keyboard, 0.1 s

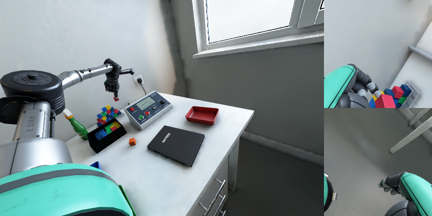R 239 600 -339, -24 94 -23, 67 33 66, 96, tips 15 -12 123, 21 106 124, 4 106 125, -13 107 122, -28 104 102. L -369 204 663, -37 93 -7, 47 12 -87, 11, tips 15 -28 124, 16 -64 125, 7 -45 63, -10 -43 56, -22 -42 51. Base. Head 48 15. Camera 1117, -14 48 87, 96 28 0

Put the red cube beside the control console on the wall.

L> a20 f2 s5 q2 x11
